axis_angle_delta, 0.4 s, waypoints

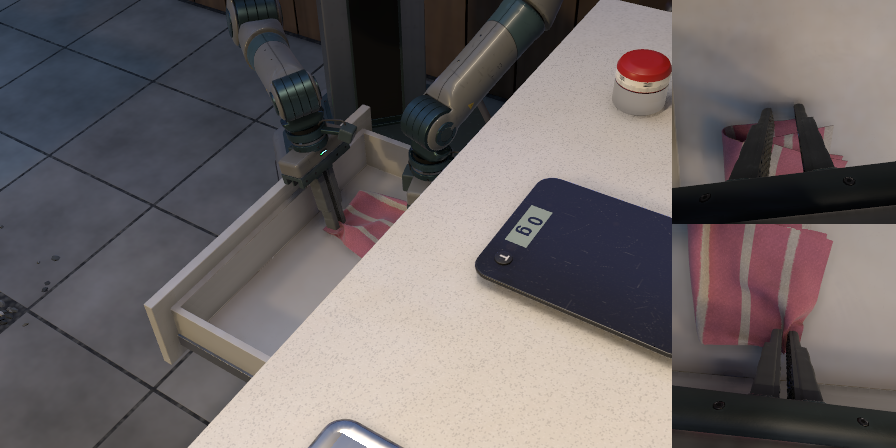R 513 -187 23, 14 14 -98, 68 -73 0, 7. L 602 -29 13, 0 0 -100, 88 -48 0, 25. Camera 1648 -267 1076, -73 5 -68, 16 98 -9

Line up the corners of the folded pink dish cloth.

right position: -0.2 -0.6 0.0; rotation: -0.58 0.66 -0.48 3.8; gripper: 0.7
left position: -0.1 0.1 -0.3; rotation: 0.96 -0.05 0.26 0.2
